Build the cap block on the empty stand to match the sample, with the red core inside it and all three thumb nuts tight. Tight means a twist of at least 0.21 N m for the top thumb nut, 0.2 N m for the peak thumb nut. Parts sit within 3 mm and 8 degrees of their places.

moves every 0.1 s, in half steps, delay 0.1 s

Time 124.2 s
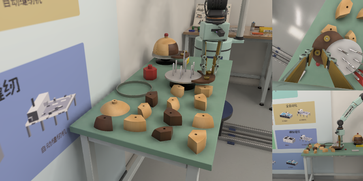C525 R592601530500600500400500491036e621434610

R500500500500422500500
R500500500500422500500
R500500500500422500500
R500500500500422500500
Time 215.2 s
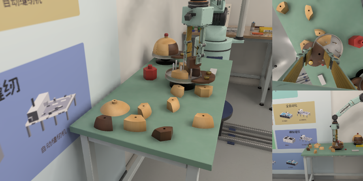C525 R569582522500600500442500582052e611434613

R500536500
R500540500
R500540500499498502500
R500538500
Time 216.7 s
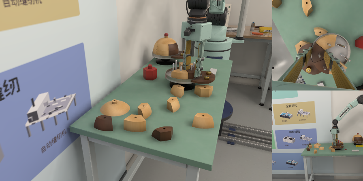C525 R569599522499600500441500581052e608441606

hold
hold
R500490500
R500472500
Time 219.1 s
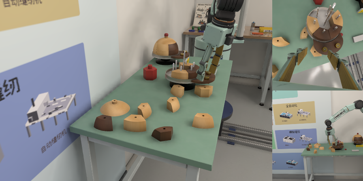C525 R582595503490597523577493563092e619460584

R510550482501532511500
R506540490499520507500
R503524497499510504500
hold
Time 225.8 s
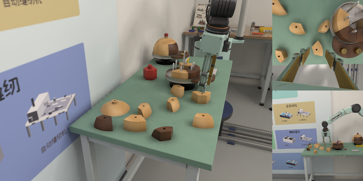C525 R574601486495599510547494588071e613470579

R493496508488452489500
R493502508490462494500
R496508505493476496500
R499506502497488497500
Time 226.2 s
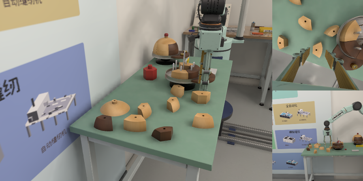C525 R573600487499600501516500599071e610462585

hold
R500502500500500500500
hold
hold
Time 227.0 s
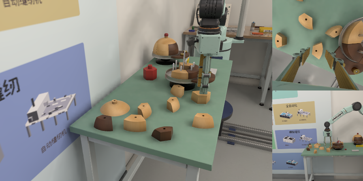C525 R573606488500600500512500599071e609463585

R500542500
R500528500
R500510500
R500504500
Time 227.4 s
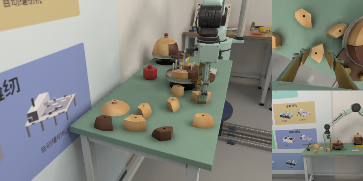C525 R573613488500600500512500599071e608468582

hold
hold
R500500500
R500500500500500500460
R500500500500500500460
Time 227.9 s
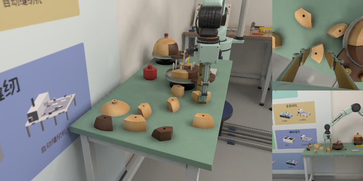C525 R573614488500600500512500599071e608468582

R500500500500500500460
R500500500500500500460
R500500500500500500460
R500500500500500500490
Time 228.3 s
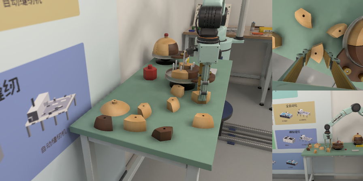C525 R573614488500600500512500599052e608468582

R500500500500500500490
R500500500500500500490
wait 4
R499482502
R498460506500498500500
R493430520500492500500
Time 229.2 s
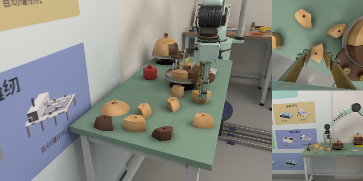C525 R573611488500600500512500599052e608467583

R487414536500486500500
R479402554501482498500
R476404564503480500500
R475408568504476498500
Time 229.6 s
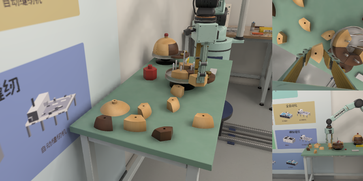C525 R569592497499600498501502600052e609454593

R475408571504474498500
R471410573506474500500
R472412574506474500500
R471416576506474500500
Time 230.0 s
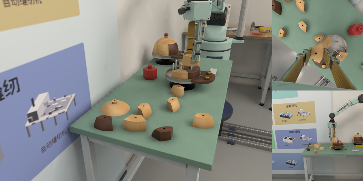C525 R563572513499600498481502598052e609438609

R471424578504472498500
R468442589504468498500
R465466594504466501500
R465506589504470501500
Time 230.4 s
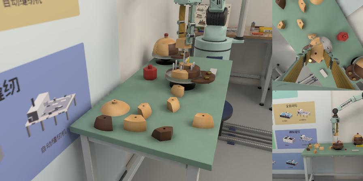C525 R557558531500600498459502591052e610426625

R470544577506474500500
R478578555506480500500
R487590536504486501500
R493578517
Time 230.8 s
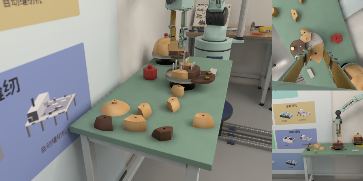C525 R551569546500600499443501582052e606423632

R496550507
R500522503
hold
R500498500
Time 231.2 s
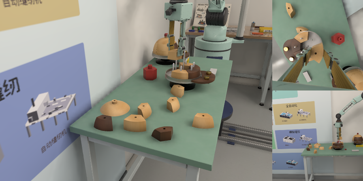C525 R551579548500600501442499581052e603426629

hold
hold
hold
R500504500498498499500
R500508500
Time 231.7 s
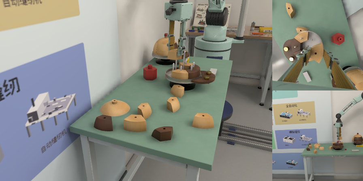C525 R550579548500600500442499581052e604426629

R500512500
R500510500
R500512500499500502500
R500514500
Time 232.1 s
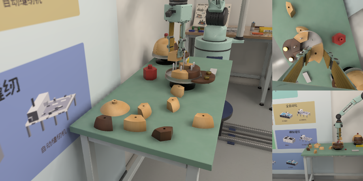C525 R550581548500600500441500581052e603427628

R500524500
R500536500
R500540500
R500540500
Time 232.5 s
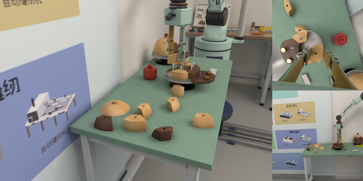C525 R551586548500600500441500581052e601429626

R500538500
R500538500
R501532498
R501520498
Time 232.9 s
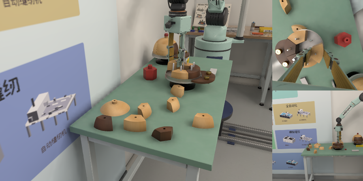C525 R550595548500600500441500581052e599433622

R500510500
R500506500
hold
hold
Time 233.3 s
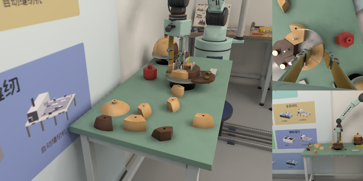C525 R551599548500600499441500581052e598434621

R500500500500500500510
R500500500500500500507
hold
hold
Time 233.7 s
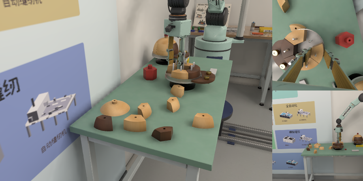C525 R551599548500600500441500581059e598434621

R500498500
R500482500
R500460500
R500426500
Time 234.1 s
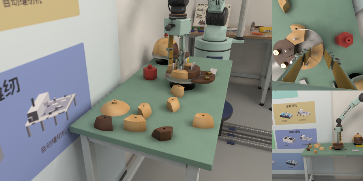C525 R551596548500600499441500581059e599433621

R498400499
R498384496
R493388486498498499540
R483410464496492499540
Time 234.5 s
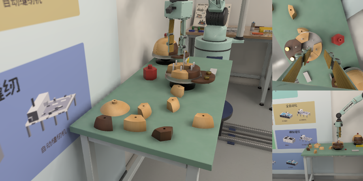C525 R550574547499600498441501581059e604425630

R472442441492488501540
R459486416487484502536
R453518405485482505500
R448540396482480505500
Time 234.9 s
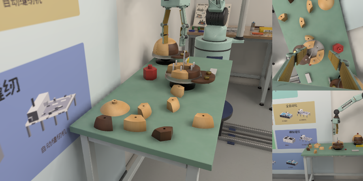C525 R543563533498600491433506574105e604426630

R448542396479480506500
R445542396476480509500
R446542394477480511500
R447542393477480511500
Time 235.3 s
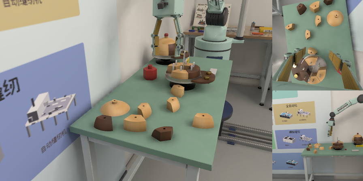C525 R532572510497598479422511562106e595438618

R447542393477480511500
R446542394475480513500
R447542393475480513500
R447542393475482513500
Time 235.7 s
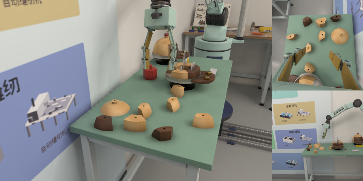C525 R521581487495594467413512547106e587452607

R447544393475482513500
R449542394474482514500
R447542393474482517500
R447542393474482517500
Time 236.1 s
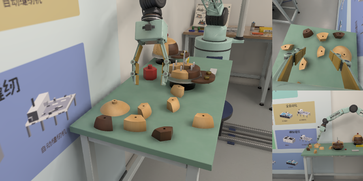C525 R509589465493589454406510533106e578470596

R447542393476484516500
R451544398476486516500
R458544408478486516500
R469538433481490513500
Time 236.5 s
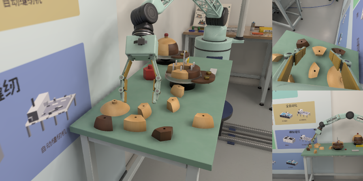C525 R498598443491582443402503520106e571493586

R482530457485494508500
R492514479
hold
hold
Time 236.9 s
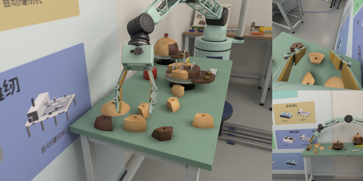C525 R495603435491578438401500516106e568507582

hold
hold
hold
hold
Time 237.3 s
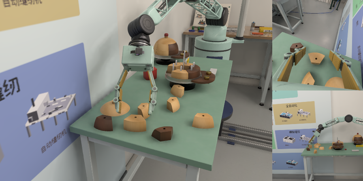C525 R495603435490577437401500516106e568506582

R500502500
hold
hold
hold
R500514500
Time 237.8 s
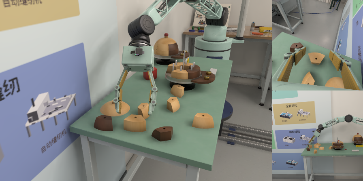C525 R495603435490577437401500516106e568506582

R502530501
R502546501499498502500
R500548500
R499540502
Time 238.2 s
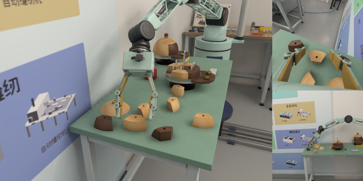C525 R495610435490576436401500515106e567508582

R499524502
R502510501
R500508500
R500504500
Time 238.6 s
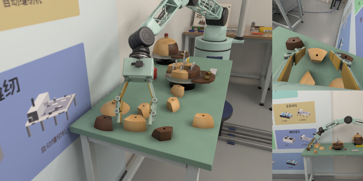C525 R495615436490576436401500515106e567511581

hold
R500498500500500500460
R500500500500500500460
R500500500500500500460
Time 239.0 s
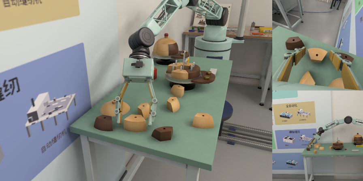C525 R495615436490576436401500515104e567511581

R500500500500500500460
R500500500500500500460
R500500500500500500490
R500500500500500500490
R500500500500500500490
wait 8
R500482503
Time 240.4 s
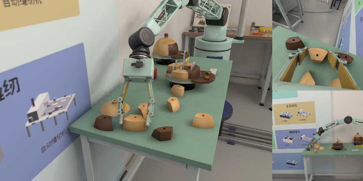C525 R495615436490576436401500515086e567511581

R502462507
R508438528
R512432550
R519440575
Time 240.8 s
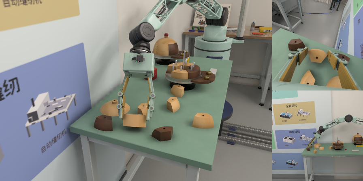C525 R495608438489576435401499515088e568503584

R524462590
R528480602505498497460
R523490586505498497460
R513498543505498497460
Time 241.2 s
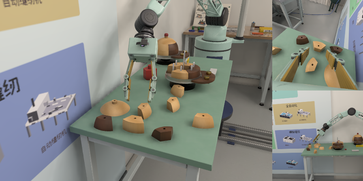C525 R500598457488575435401499516075e571478595

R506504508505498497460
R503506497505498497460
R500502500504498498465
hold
